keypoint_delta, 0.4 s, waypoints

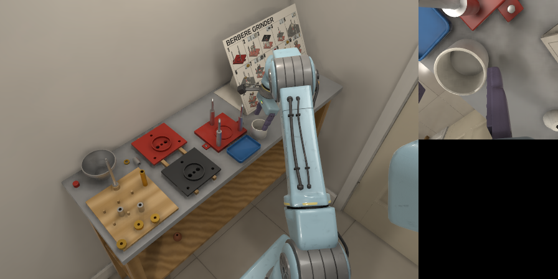R 177 826 876, -26 97 -6, -23 0 97, 70. Base. Camera 1705, 0 74 67, 100 0 0

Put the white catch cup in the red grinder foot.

R501526499500500500500501500 B500500500
